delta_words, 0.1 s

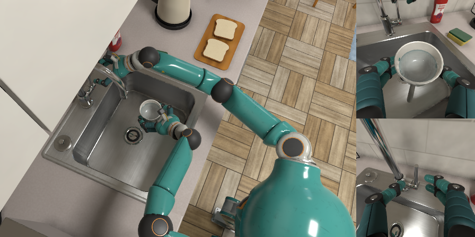R -231 957 580, -83 56 3, 4 1 100, 40, tips 0 -30 146, 12 26 147, -12 28 147. L -28 1008 443, -57 55 61, 73 1 68, 74, tips 0 51 145, 12 -40 147, -12 -41 147. Camera 1102, 7 92 39, 100 -8 0

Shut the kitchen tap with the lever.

R right 21 up 14 near 7 tipnear 1 open 6t500498500i500505500m500502500 L right 45 up 2 near 3 cw 5 close 15t500480499i500516498m500516498
